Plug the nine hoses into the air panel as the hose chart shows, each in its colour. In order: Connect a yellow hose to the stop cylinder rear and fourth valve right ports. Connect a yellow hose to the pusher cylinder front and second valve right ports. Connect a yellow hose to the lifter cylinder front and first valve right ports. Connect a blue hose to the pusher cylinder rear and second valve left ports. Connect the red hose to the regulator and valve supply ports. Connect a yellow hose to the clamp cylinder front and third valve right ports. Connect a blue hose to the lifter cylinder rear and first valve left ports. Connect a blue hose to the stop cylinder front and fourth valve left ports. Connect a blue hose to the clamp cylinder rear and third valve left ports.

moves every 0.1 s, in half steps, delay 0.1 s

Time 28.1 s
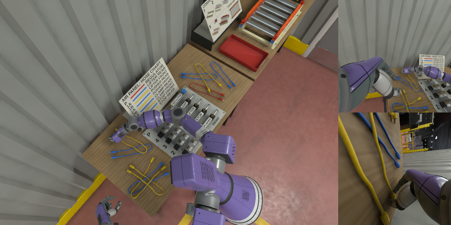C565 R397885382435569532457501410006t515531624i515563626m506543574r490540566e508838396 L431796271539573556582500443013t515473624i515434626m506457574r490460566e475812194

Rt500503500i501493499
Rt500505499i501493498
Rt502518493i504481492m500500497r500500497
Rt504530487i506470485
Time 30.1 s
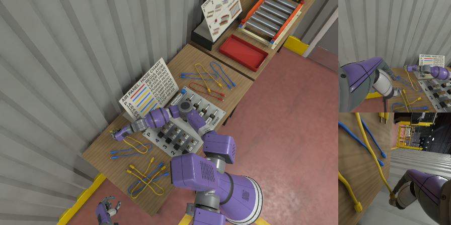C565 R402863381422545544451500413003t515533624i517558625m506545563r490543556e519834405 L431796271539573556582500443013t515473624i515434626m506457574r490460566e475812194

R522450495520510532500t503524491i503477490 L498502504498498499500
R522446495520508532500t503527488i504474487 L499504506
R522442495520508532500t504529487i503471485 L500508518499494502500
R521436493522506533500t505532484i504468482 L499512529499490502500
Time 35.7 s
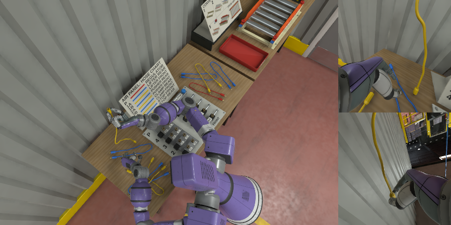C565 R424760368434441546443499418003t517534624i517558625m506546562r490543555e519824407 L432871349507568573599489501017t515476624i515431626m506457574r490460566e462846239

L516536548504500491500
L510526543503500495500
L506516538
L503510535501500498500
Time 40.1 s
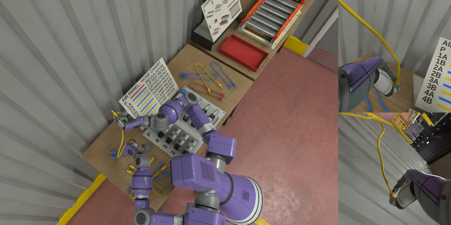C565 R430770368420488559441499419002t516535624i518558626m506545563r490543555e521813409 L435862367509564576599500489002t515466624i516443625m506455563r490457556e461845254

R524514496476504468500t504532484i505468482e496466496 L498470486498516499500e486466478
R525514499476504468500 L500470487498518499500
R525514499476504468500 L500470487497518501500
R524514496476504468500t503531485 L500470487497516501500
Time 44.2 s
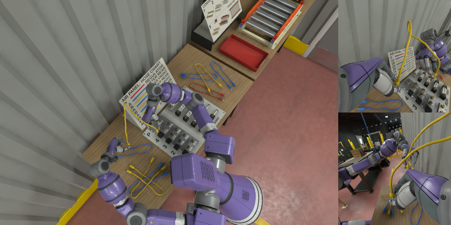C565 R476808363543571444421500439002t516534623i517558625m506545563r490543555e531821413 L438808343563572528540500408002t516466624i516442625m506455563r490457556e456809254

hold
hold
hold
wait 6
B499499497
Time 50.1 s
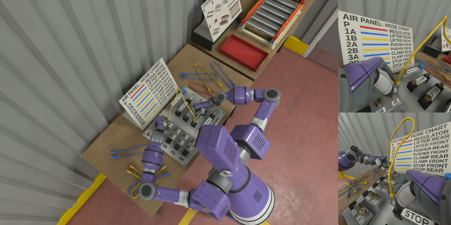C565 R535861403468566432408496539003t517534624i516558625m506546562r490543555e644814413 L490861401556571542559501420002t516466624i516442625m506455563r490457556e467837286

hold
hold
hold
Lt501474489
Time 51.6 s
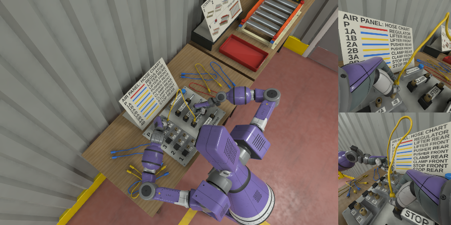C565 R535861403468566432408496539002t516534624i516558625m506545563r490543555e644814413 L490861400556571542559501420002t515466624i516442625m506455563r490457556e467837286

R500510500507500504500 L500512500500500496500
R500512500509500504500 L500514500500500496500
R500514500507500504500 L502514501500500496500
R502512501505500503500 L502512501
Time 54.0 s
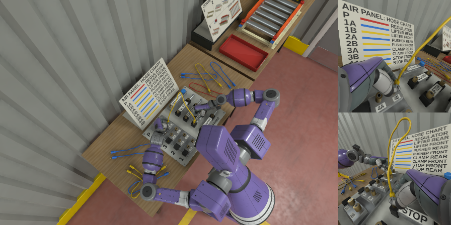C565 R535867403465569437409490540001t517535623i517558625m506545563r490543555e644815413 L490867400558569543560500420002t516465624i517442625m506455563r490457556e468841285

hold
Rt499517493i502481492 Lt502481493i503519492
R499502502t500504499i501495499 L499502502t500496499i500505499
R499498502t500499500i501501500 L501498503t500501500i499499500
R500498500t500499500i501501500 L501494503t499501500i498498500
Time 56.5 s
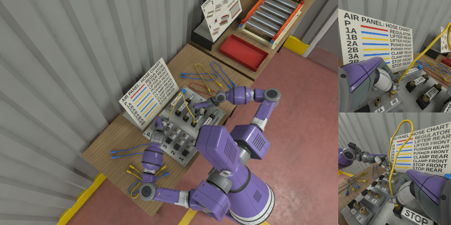C565 R535860402471569434408500540000t515537625i516556627m507544574r490541566e643814413 L490860400558569543560500420000t515462626i516445626m506456574r490460566e467838285

Ri501494499 Lt500489497i501510497
Rt501516494i503483494m500500498r500500499 Lt502480491i504522491m500500497r500500497
Rt502526489i505472488m500500497r500500497 Lt503470485i506532485
Rt503533484i506467483 Lt504468485i507533484m500500497r500500497
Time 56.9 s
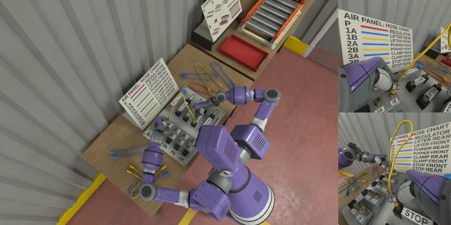C565 R535860402471569434408500540000t517538626i518553626m507544573r490541566e643814413 L490860400558569543560500420000t515462626i516445626m506456573r490460565e467838285

Ri504469484m500500497r500500497 Lm500500497r500500497
Rm500500497r500500497 L500502500i506531484m500500497r500500497
Rt503532485m500500497 L500504500m500500497
R500504500m500500497r500500497 L500506500m500500497r500500497
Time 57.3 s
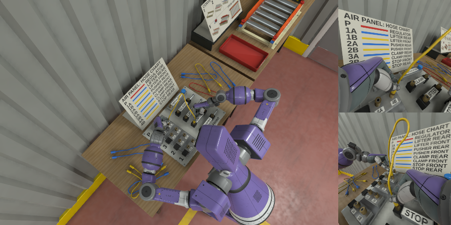C565 R535860402471569434408500540000t516539625i517551626m507544569r490541562e643814413 L490860400558569543560500420000t515462626i516446626m506456569r490459561e467838285

R499510502m500500497r500500497 L500510500m500500497
R499514502m500500497 L498516499m500500497r500499497
R499518502m500500497r500501497 L498520499m500500497
R500522504m500500497 L496524498m500500497r500499498
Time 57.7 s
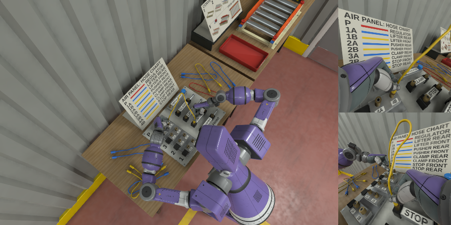C565 R535861402471569434408499540000t516539625i517551626m507544566r490541558e643814413 L490861400558569544559501420000t515462626i517446626m506456566r490459558e467839285

R500526504m500501498 L496528500m500499498r500499499e502504496
R500530504m500501498r500501499 L494532499e502504496
R499532502 L496534500m500499499r500499499e502508496
R499530502r499502499 L497538501
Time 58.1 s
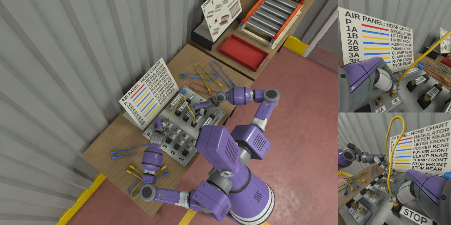C565 R535863403470569434408499540000t517539625i518550625m507545563r490542556e643815414 L489862400558568544559501420000t516462626i517446626m506455563r490458556e467839284

R499532502500500496500
hold
hold
hold
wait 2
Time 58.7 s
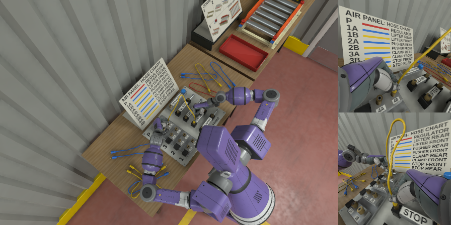C565 R535863403470569434408499540000t517539625i518550625m507545562r489544555e643816414 L489863400558568545560502420000t516462626i517446626m506455562r490457556e467840284

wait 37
L499530502
hold
hold
hold
hold
hold
hold
hold
hold
hold
hold
hold
hold
hold
hold
hold
hold
hold
hold
hold
hold
hold
hold
hold
hold
hold
hold
hold
hold
hold
hold
hold
hold
hold
Lt503466484
hold
hold
hold
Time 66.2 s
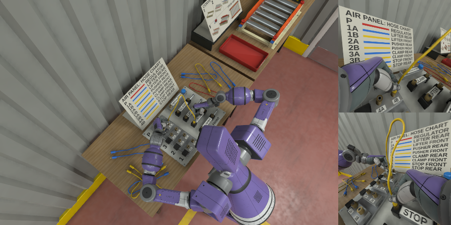C565 R535863403470569434409499540000t517539625i518550625m507545562r489544555e643816414 L489863400558568545560502420000t516463626i517447626m506455562r490457556e467840284

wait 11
R502528501t501529486i504474486m500500501r500499501 L499528502t502469486i505528486m500500501r500500501
R502526501t500515493i501488494m500499505r501498504 L499526502t501483493i502514494m500501505r500501504
R500522500t498496498i498510500m500499509r501496507 L499522502496500500500t499502498i498493500m500502508r500502508
R500518500t498489499i498517500m500500508r500498506 L500516500t499510499i498484500m500503509r500501507
R502512501499500497500t498488500i497518500m500500506r500499506 L500510500t498512499i497485499m500501507r500501506
R502504501t498488500i496520501m500500504r500500505 L500502500498500499500i498485499m500500502r500501504
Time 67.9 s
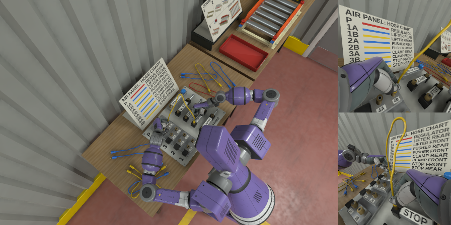C565 R535863403470569434408499540000t516536624i518553623m507544570r490540561e643815414 L489863400558568544559501420000t517464624i517444625m506457570r490459562e467840284

R503494508t499496500i496516501 L496486498t499504500i499494499m500499502
R505478512i499502501 L491478491i500501500
R512472521500502500500i500496501 L482472482t500499500
R519464529i501495500 L475464474501500498500
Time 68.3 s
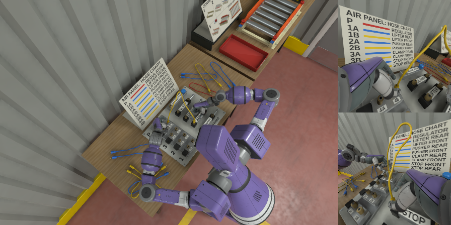C565 R535861404471569434408500540017t515526624i514572625m507544574r490540566e643814413 L488862399559568544560500420016t515474624i515430625m507457574r490460566e467839283

R528450534i501496500 L473450464
R539436530e524466478 L477436455500500500500
R548422526e530460470 L485420448
R551412519500498500500 L493414445
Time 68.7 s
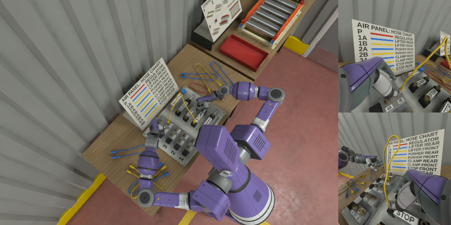C565 R541851411470569434409500541014t515526624i515567626m507544574r490540566e647807410 L483851392559568544560500420014t515474624i515433625m507457574r490460566e465833276

R541406511504494497500 L496406449e492452462
R528398507511492496500 L494398457e494446472
R508396502517486493500 L494396468e495448487
R493394496522482491500 L494396477500502500500e497450501
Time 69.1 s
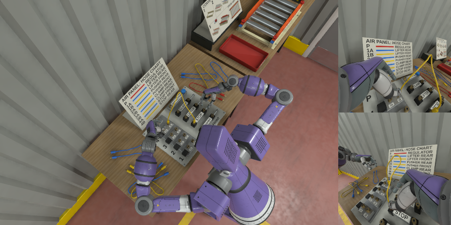C565 R550831414473572436408499538014t515526624i515567626m507544574r490540566e652800404 L482831381559568544560500420014t515473624i515433625m507457574r490460566e463823268

R486408493524482492500 L492408485499502502500
R485422495521486493500e384618586 L494422490
R483428498521488495500e352596579 L495430491
R471422490528482494500e333540567 L492432485498502499500
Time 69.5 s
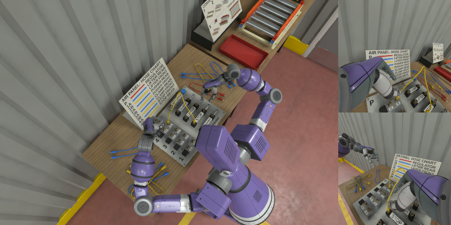C565 R549812413484582446404500528014t515526624i515567626m507544574r490540566e640815416 L480812377558569544559501420014t515473624i515433625m507457574r490460566e462814269

R463430484530478493500e356486543 L485436477499502502500
R458454477532478494500e404458522 L483458471499502502500
R453472477535478497500e435450510 L483474467
R451488478535478497500e451458505 L479490465500502500500
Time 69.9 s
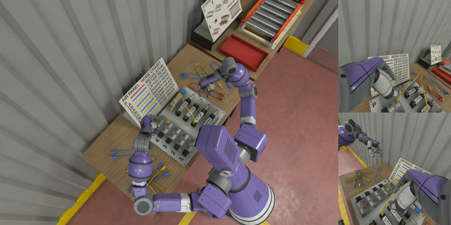C565 R543799411494592462401500514014t515526624i515567626m507544574r490540566e611816426 L478799373558569542558500419014t515473624i515433625m507457574r490460566e463808269

R449494477534478499500e454462502 L477496464499502502500
R449498477533478501500e458468499 L477502464497502501500e500504487
R449498477532478503500e454472498 L480496463499502502500e503502472
R452500479532478503500 L480500463e504498469
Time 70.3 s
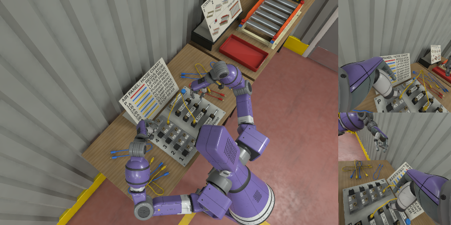C565 R532797407500599486400499498014t515526624i515567626m507544574r490540566e601807426 L473797365558570541557500418014t515473624i515433625m507457574r490460566e463809264

R451498478533478505500 L478498463499502502500e504500469
R451498478533478505500 L478500463
R452500479530480506500 L477498464
R453498477531478509500 L478496463499502502500
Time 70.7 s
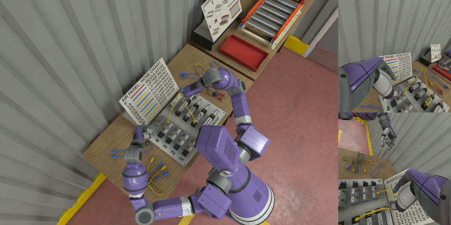C565 R522797404498600510402500482014t515526624i515567626m507544574r490540566e590804425 L469797357558571540556500417014t515473624i515433625m507457574r490460566e464809258

R453500477531478509500 L478498463
R453500477532478511500 L480498463
R454500480531480513500 L477498464499502502500
R454500480530478512500 L479498465
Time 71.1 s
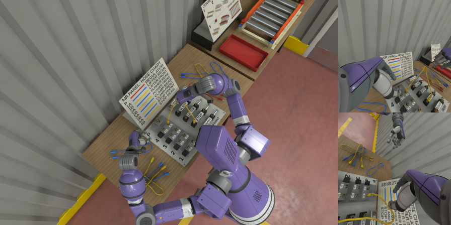C565 R511796400489594531406500467014t515526624i515567626m507544574r490540566e582802423 L465797349558571539556500417014t515473624i515433625m507457574r490460566e465810253

R454500480529478514500 L479498465497502501500
R454502480528478516500 L480498463
R456502481528480516500 L480498463499502502500
R458502481526480515500 L479498465
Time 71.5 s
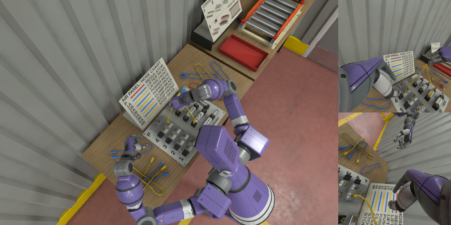C565 R501796396473584548412499452014t515526624i515567626m507544574r490540566e577802422 L460796342558572538555500416014t515473624i515433625m507457574r490460566e466810249

R463500484524482514500 L481498471
R474502489517486511500 L488500479
R483500494512492508500 L492500485500502500500
R490500497504496504500
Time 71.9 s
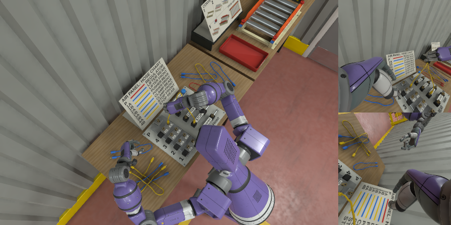C565 R493796393459571557419501441014t515526624i515567626m507544574r490540566e573804421 L456796335558573537554500416014t515473624i515433625m507457574r490460566e467811246

hold
hold
hold
R503494499e492504498 L500494500499500502500e500498504
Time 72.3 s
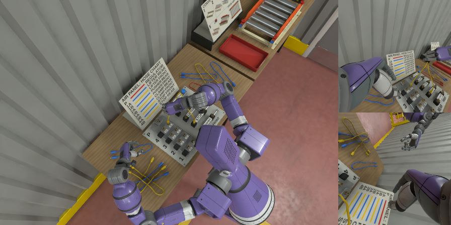C565 R491796393457569558420500440014t515526624i515567626m507544574r490540566e573805421 L456796335558573537553500415014t515473624i515433625m507457574r490460566e467811246

R503480499e485498495 L501480498e496500518
R501462498e485484490 L503462499e492494530
R500452500502500501500e486472488 L500452500e493488537
R500446500e486466488 L500446500e495478538
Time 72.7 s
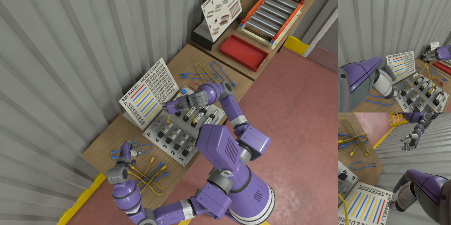C565 R492791393457569557420500440014t515526624i515567626m507544574r490540566e570803420 L456791334557573537553501415014t515473624i515433625m507457574r490460566e466810249

R500450500e490466488 L500450500500500500500e497476534
R500464500e494472490 L499462502e500480527
R498484504498500499500e498488495 Le501492521
R496498503e497500496 L496500503498500499500
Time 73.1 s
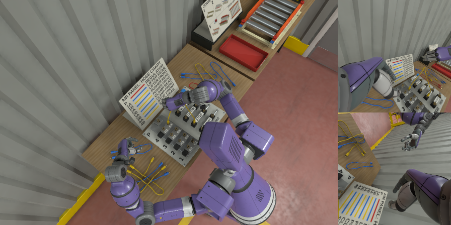C565 R492781393456569558420500440014t515526624i515567626m507544574r490540566e568797418 L456781334557573537553501415014t515473624i515433625m507457574r490460566e465805256

hold
hold
hold
hold
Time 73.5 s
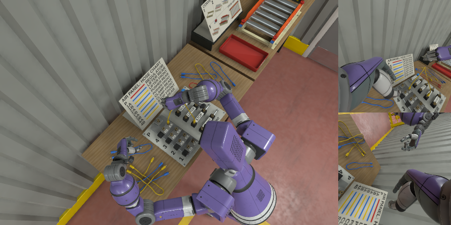C565 R491781393457569557420500440014t515526624i515567626m507544574r490540566e568797417 L456781335558573536553500416014t515473624i515433625m507457574r490460566e466806258

hold
R500500500 B500498500
B499494500
B498491500
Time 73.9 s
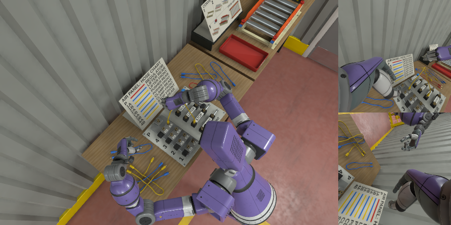C565 R492781393456569557420500440014t515526624i515567626m507544574r490540566e568797418 L456781335558573537553500415014t515473624i515433625m507457574r490460566e466805258

L504498502 B498489500
B498486500
B498484500
B497481499
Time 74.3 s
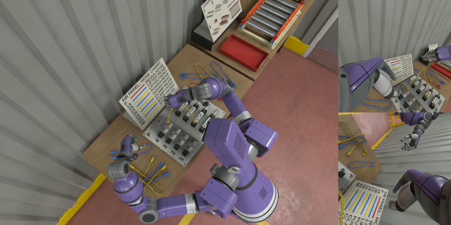C565 R496781397456569557420500440014t515526624i515567626m507544574r490540566e572797421 L460781338558573537553500415014t515473624i515433625m507457574r490460566e469805261

B496479499
B496476500
B496474500
B496472500
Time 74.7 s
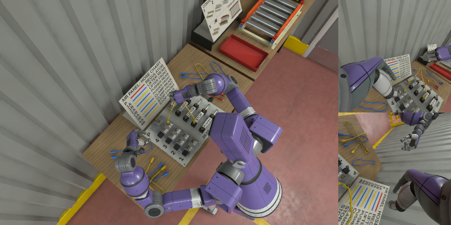C565 R503781403457569557420500440014t515526624i515567626m507544574r490540566e578797427 L467781345558573537553500415014t515473624i515433625m507457574r490460566e475805267

B495470499
B495468499
B494466499
B494465500
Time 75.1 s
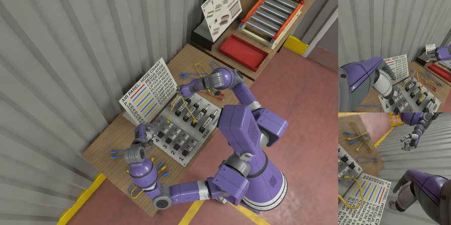C565 R512781413457569558420500440014t515526624i515567626m507544574r490540566e588797435 L476781354558573536553500415014t515473624i515433625m507457574r490460566e485805276

B494463500
B494462499
B494461499
B494461499
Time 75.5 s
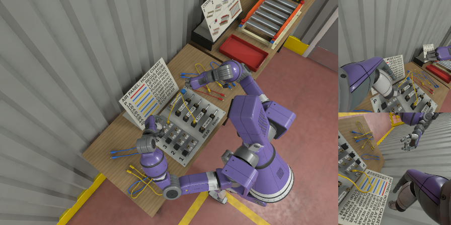C565 R524781424457569558420500440014t515526624i515567626m507544574r490540566e599797446 L488781365558573536553500415014t515473624i515433625m507457574r490460566e496805287

B493460499
B493459499
B493459500
B493459500
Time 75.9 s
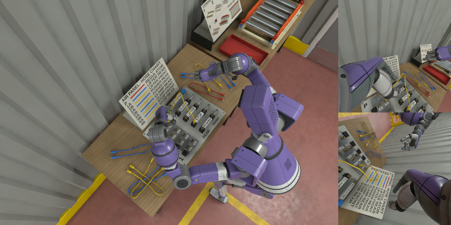C565 R537781436457569558420500440014t515526624i515567626m507544574r490540566e612797458 L501781377558573536553500415014t515473624i515433625m507457574r490460566e509805299

B494459499
B494460499
B493460499
B493460499
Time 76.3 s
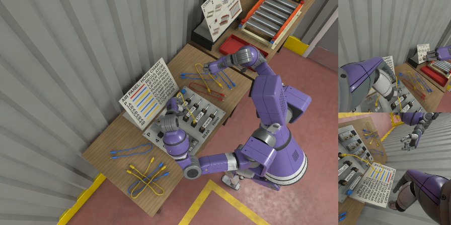C565 R550781448457569558420500440014t515526624i515567626m507544574r490540566e625797470 L514781390558573536553500415014t515473624i515433625m507457574r490460566e521805311

B494461499
B494462500
B494463500
B494465499
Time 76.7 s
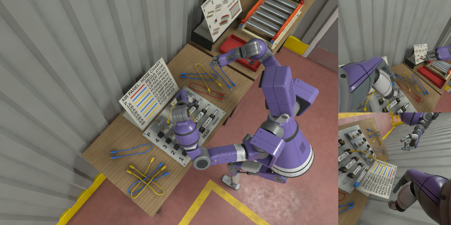C565 R563781459457569558420500440014t515526624i515567626m507544574r490540566e638797481 L526781401558573536553500415014t515473624i515433625m507457574r490460566e534805323

B495466499
B495469499
B495471500
B495472500
